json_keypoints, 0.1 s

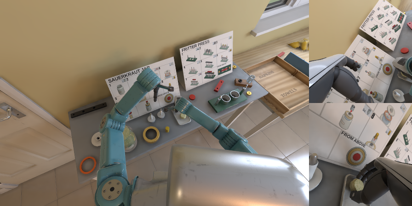R 577 21 26, 0 1 -100, 100 -4 0, 34, tips 15 21 124, 21 70 125, 4 71 125. L 542 148 254, 0 0 -100, -100 0 0, 96, tips 15 12 123, 21 -106 124, 4 -106 125. Base. Camera 81 110 846, 54 6 -84, 5 -100 -4
{"right": {"points": [576.8, 19.9, 146.4, 550.2, 21.9, 26.2, 604.5, 19.9, 26.5], "thumb": [15.2, 21.2, 124.1], "index": [21.0, 70.1, 125.2], "middle": [3.7, 70.9, 124.9]}, "left": {"points": [541.8, 148.4, 373.6, 483.8, 148.4, 253.6, 599.8, 148.5, 253.6], "thumb": [15.2, 12.0, 123.1], "index": [21.2, -105.7, 124.2], "middle": [4.1, -106.2, 125.3]}, "base": [0.0, 0.0, 0.000]}

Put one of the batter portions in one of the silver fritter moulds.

{"right": {"points": [576.8, 19.9, 151.0, 557.5, 21.7, 30.9, 597.3, 20.2, 31.1], "thumb": [16.2, 31.0, 122.3], "index": [20.9, 63.7, 123.6], "middle": [3.9, 67.8, 124.0]}, "base": [0.0, 0.1, 0.000]}
